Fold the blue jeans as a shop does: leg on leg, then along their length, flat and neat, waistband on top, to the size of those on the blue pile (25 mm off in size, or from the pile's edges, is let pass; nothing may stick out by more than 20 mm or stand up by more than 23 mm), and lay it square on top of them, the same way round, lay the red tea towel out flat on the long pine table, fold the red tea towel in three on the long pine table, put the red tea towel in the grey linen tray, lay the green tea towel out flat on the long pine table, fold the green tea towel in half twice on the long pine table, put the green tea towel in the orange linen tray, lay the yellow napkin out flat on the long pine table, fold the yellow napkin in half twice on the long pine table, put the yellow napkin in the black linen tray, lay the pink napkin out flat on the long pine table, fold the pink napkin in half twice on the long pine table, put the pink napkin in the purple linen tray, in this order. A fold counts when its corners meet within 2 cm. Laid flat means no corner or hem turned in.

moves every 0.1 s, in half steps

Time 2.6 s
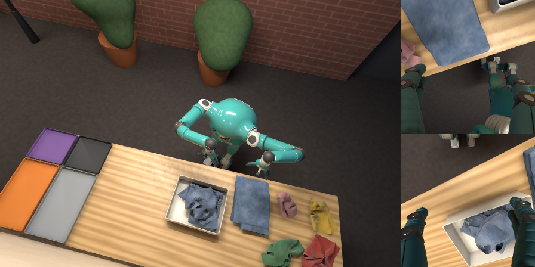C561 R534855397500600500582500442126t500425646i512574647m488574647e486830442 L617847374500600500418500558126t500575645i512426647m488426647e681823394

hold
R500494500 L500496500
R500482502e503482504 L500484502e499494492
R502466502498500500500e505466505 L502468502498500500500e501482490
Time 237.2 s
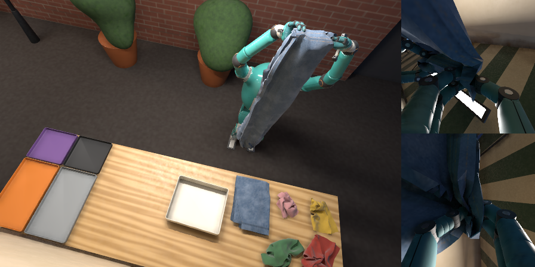C561 R624653468509441420513421559001t500491643i512510648m488510649e581751528 L658653460420453464558453434000t500507644i512492646m488496646e720753493

B496519501
B497518500
B497516500
B497515500
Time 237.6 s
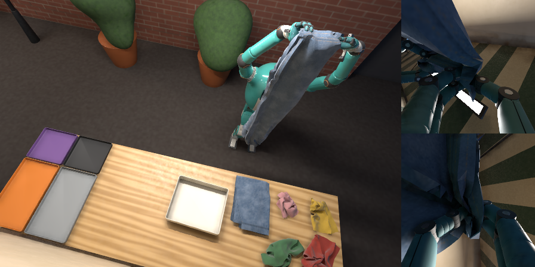C561 R632653468509441420513421559001t500491643i512510648m488510649e589751528 L666653460420453464558453434000t500507644i512492646m488496646e728753493

B497513500
B498511500
B498509500
B499508500
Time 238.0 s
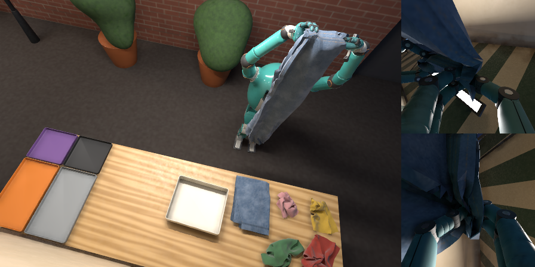C561 R637653468509441420513421559001t500491643i512510648m488510649e594751528 L671653460420453464558453434000t500507644i512492646m488496646e733753493

B499507500
B499505500
hold
hold
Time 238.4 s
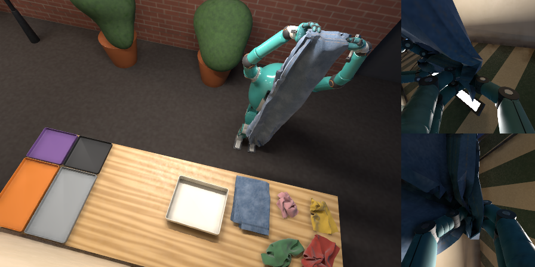C561 R640653468509441420513421559001t500491643i512510648m488510649e597751527 L674654460420453463558453434000t500507644i512492646m488496646e735753492

hold
hold
hold
hold
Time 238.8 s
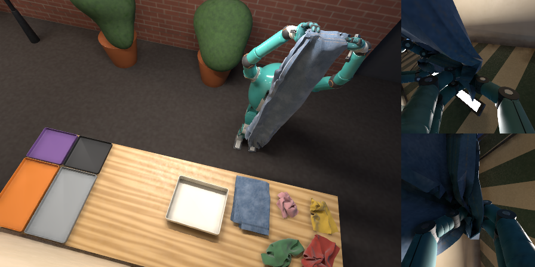C561 R639653468509441420513421559001t500491643i512510648m488510649e596751527 L673654460420453463558453434000t500507644i512492646m488496646e735753492

hold
hold
hold
hold
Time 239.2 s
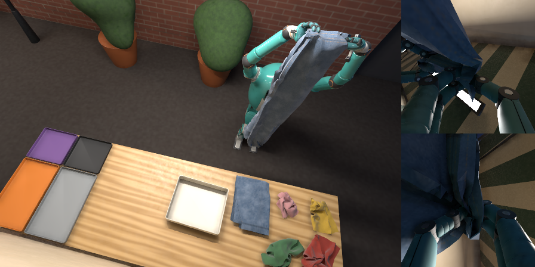C561 R639653468509441420513421559001t500491643i512510648m488510649e596751527 L673653460420453464558453434000t500507644i512492646m488496646e735753493

hold
R500500502500500500500 L500498502
hold
hold
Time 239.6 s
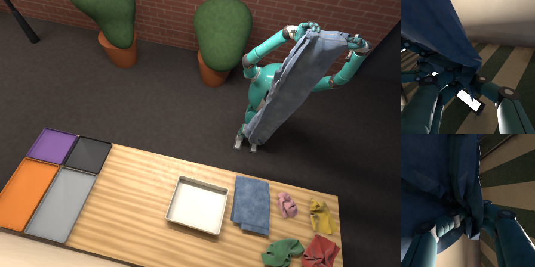C561 R639654468509442419513420559001t500491643i512510648m488510649e596751528 L673653460420453463558453434000t500507644i512492646m488496646e735753493

L500500500
hold
hold
R500496500
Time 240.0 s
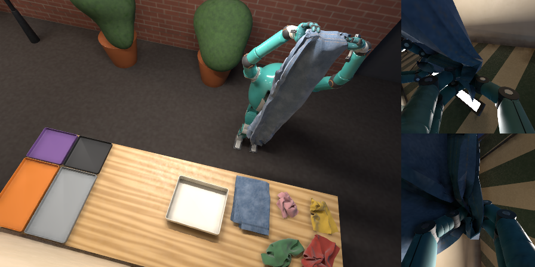C561 R639654468509442419513420559001t500491643i512510648m488510649e596751528 L673653460420453463558453434000t500507644i512492646m488496646e735753493

hold
hold
hold
R501510496502500500500 L499510496502500500500
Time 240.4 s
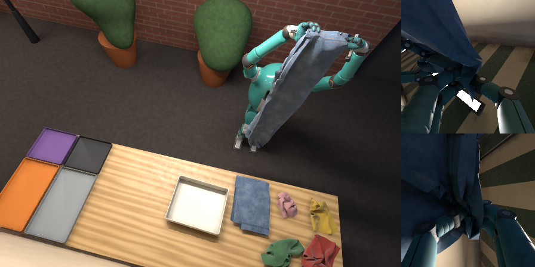C561 R639653468509442419513420559001t500491643i512510648m488510649e597751528 L673653460420453463558453434000t500507644i512492646m488496646e735753493

R502524489506500499500 L498524490504500499500
R499542478510500498500 L496544480508500498500
R498556470516500497500 L494558475512500497500
R496572464520500496500 L493574467516500497500
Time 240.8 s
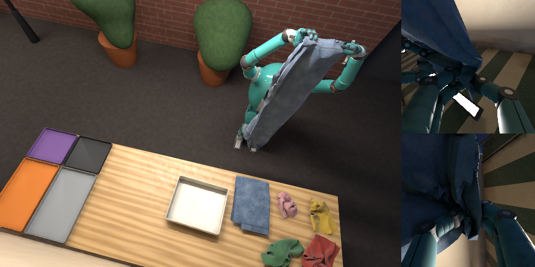C561 R639663464508448415511415552001t500491643i512509648m488510649e593754526 L672662456419456460557456431000t500507644i512492646m488496646e739760485

R496582462523500495500 L494582462518502496500
R493586459525500494500 L497588456519502494500
R493586459525500494500 L498590453519500494500
R493588459525500494500 L496590454520500496500
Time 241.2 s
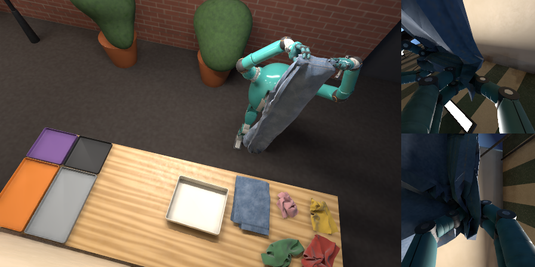C561 R638682455506465407507407536002t500491643i512509648m488510649e587759523 L671681447418465455556464425000t500507644i512492646m488496646e747771476

R495590456525500494500 L494590452520500496500
R495588456525500494500 L495592456520502496500
R495588458525500494500 L495594460517502494500
R495588460525500494500 L496594462517500494500
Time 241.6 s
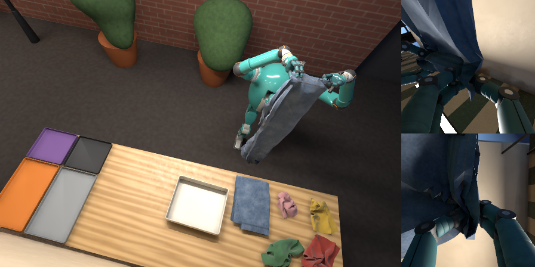C561 R636702445505483402503402517002t500490644i512509648m488510649e583764520 L670702437417474451555474420000t500507644i512492646m488496646e753783470

R494588462525500494500 L496594462520500496500
R491588461525500494500 L498594462520500496500
R491590457525500494500 L499592457520502496500
R490590455525500494500t500524487e491532477 L501590457520502496500
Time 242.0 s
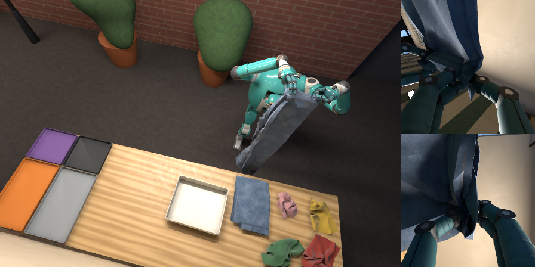C561 R635723436504502400499400498002t500490644i512508648m488509649e580770517 L669723428416484448554484417000t500507644i512492646m488496646e758795467

R489590457525500494500 L501588457519500494500
R491588459525500494500 L501588457519500494500
R491586459525502494500 L498590455520500496500
R493584457525502494500 L500592453520500496500
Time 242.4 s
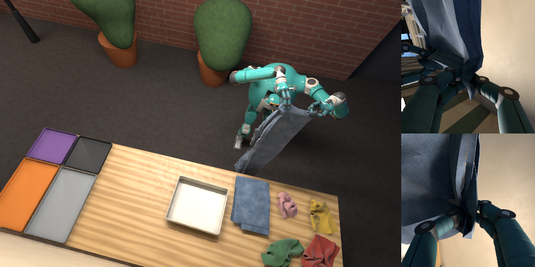C561 R633743426504521402495402479002t500489644i512508648m488509648e579776512 L669743419415495447553494415000t500507644i512492646m488495646e761805465

R493582457525500494500 L500590453520500496500
R494578462523500495500 L499580459518500496500
R496566470517500494500 L499564467514498497500
R496546480513500495500 L499546476509498496500
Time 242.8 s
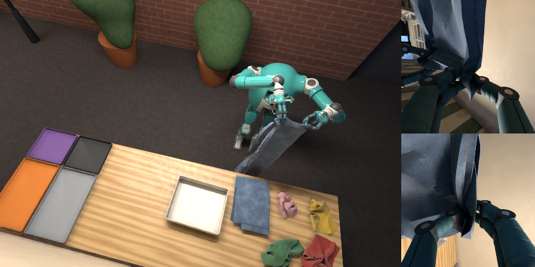C561 R633761418505537407491408463002t500489645i512508648m488508648e579781508 L668760410415504447553504415000t500507644i512492646m488495646e763813464

R495530489510500498500 L499532484505500497500
R497512497 L500514492
hold
hold
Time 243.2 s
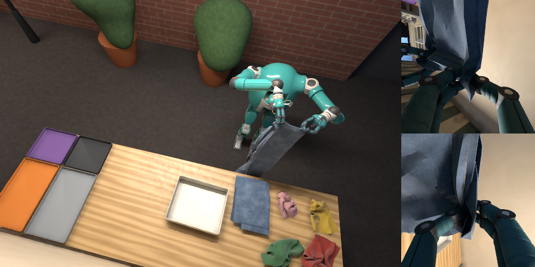C561 R632765416506541409491409459002t500489645i512508648m488508648e579783507 L668765408415506448553505415000t500507644i512492646m488495646e763815464

hold
R498496502
hold
hold
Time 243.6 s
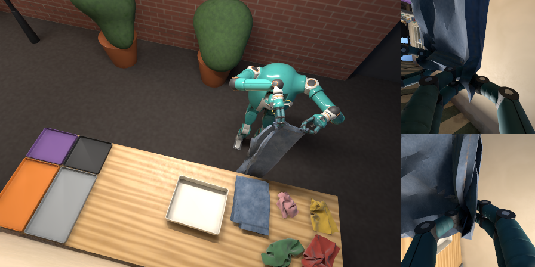C561 R632765416506541409491410459002t500489645i512508648m488508648e579783507 L668765408415506448553505415000t500507644i512492646m488495646e763815464

hold
E500498
E500492
E500487
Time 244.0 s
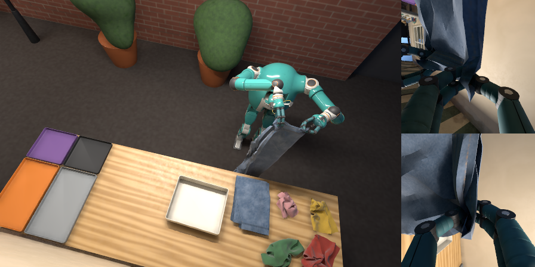C561 R632765416506541409491410459002t500489645i512508648m488508648e579783507 L668765408415506448553505415000t500507644i512492646m488495646e763815464

E500488
hold
hold
hold
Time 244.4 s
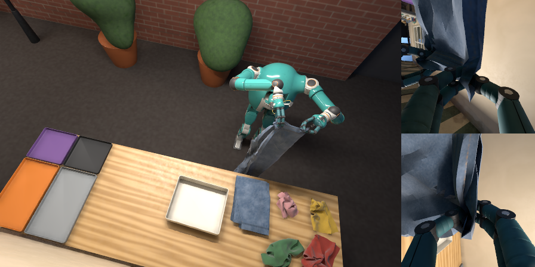C561 R632765416506541409491410458002t500489645i512508648m488508648e579783507 L668765408415506448553505415000t500507644i512492646m488495646e763815464

hold
hold
hold
hold
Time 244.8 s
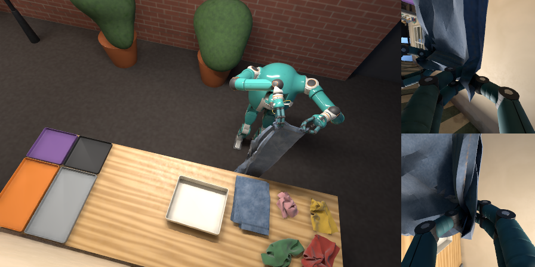C561 R632765416506541409491410458002t500489645i512508648m488508648e579783507 L668765408415506448553505415000t500507644i512492646m488495646e762815464

hold
hold
hold
hold
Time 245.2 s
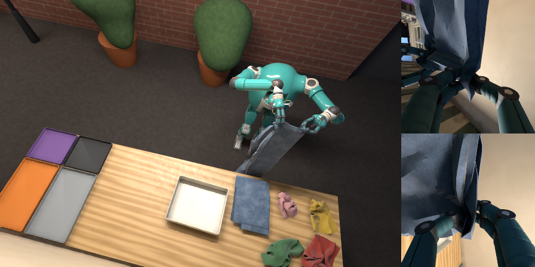C561 R632765416506541409491410459002t500489645i512508648m488508648e579783507 L668765408415506448553505415000t500507644i512492646m488495646e763815464

hold
hold
hold
hold
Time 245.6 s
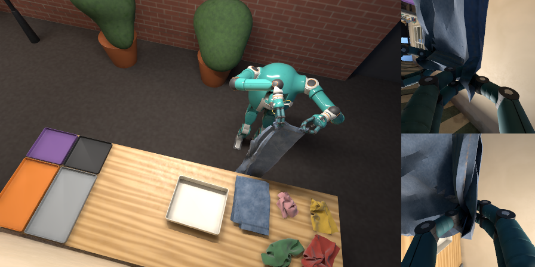C561 R632765416506541409491410459002t500489645i512508648m488508648e579783507 L668765408415506448553505415000t500507644i512492646m488495646e763815464

hold
hold
hold
hold
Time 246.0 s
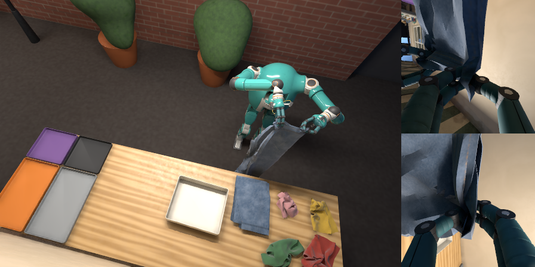C561 R632765416506541409491410458002t500489645i512508648m488508648e579783507 L668765408415506448553505415000t500507644i512492646m488495646e763815464

hold
hold
hold
hold
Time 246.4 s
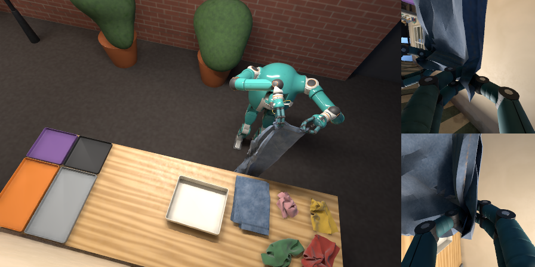C561 R632765416506541409491410458002t500489645i512508648m488508648e579783507 L668765408415506448553505415000t500507644i512492646m488495646e763815464

hold
hold
hold
hold
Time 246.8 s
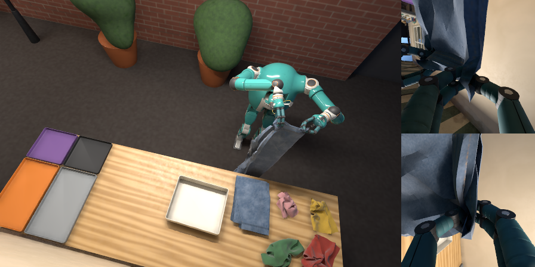C561 R632765416506541409491410458002t500489645i512508648m488508648e579783507 L668765408415506448553505415000t500507644i512492646m488495646e763815464

hold
hold
hold
hold
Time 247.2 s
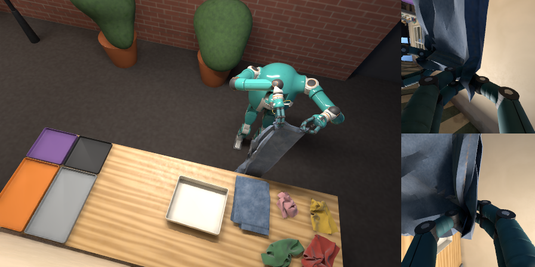C561 R632765416506541409491410459002t500489645i512508648m488508648e579783507 L668765408415506448553505415000t500507644i512492646m488495646e763815464

hold
hold
hold
hold
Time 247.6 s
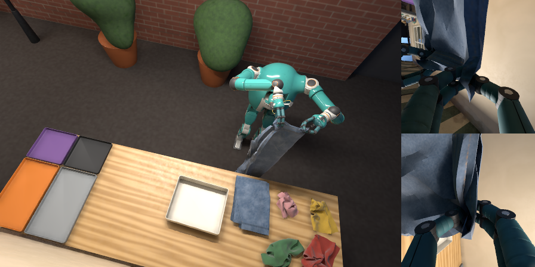C561 R632765416506541409491410459002t500489645i512508648m488508648e579783507 L668765408415506448553505415000t500507644i512492646m488495646e763815464

hold
hold
hold
hold
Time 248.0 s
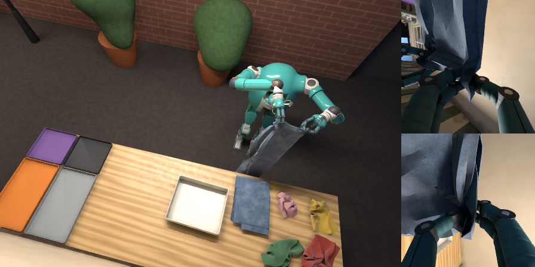C561 R632765416506541409491410458002t500489645i512508648m488508648e579783507 L668765408415506448553505415000t500507644i512492646m488495646e763815464

hold
hold
hold
hold
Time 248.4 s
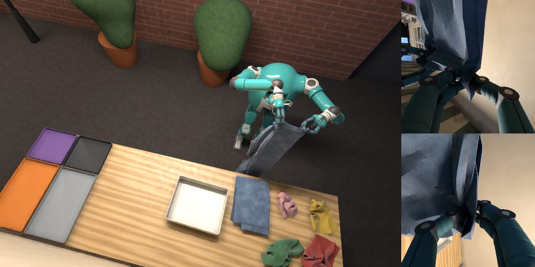C561 R632765416506541409491410458002t500489645i512508648m488508648e579783507 L668765408415506448553505415000t500507644i512492646m488495646e763815464

hold
hold
hold
hold
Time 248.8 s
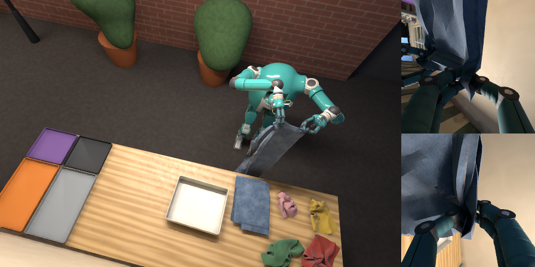C561 R632765416506541409491410458002t500489645i512508648m488508648e579783507 L668765408415506448553505415000t500507644i512492646m488495646e763815464

hold
hold
hold
hold
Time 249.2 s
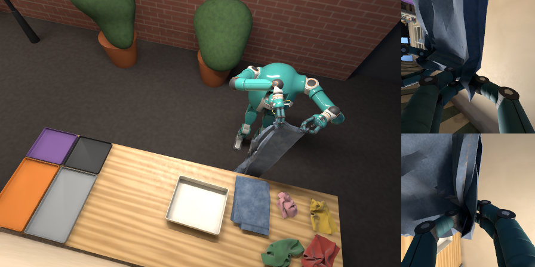C561 R632765416506541409491410458002t500489645i512508648m488508648e579783507 L668765408415506448553505415000t500507644i512492646m488495646e763815464

hold
hold
hold
hold
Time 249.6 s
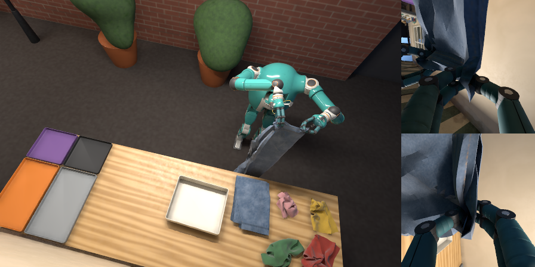C561 R632765416506541409491410458002t500489645i512508648m488508648e579783507 L668765408415506448553505415000t500507644i512492646m488495646e763815464

hold
hold
hold
hold
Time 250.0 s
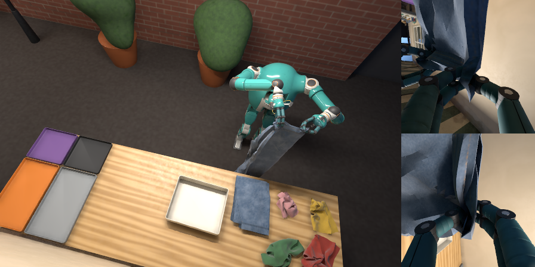C561 R632765416506541409491410458002t500489645i512508648m488508648e579783507 L668765408415506448553505415000t500507644i512492646m488495646e763815464

hold
hold
hold
hold
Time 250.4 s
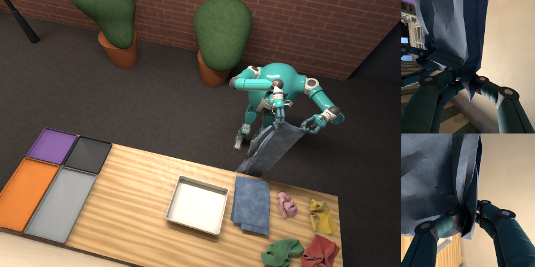C561 R632765416506541409491410458002t500489645i512508648m488508648e579783507 L668765408415506448553505415000t500507644i512492646m488495646e763815464

hold
hold
hold
hold
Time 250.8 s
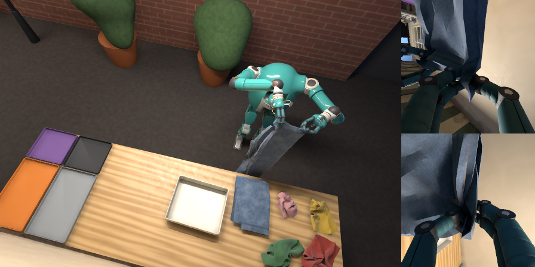C561 R632765416506541409491410458002t500489645i512508648m488508648e579783507 L668765408415506448553505415000t500507644i512492646m488495646e763815464

hold
hold
hold
hold
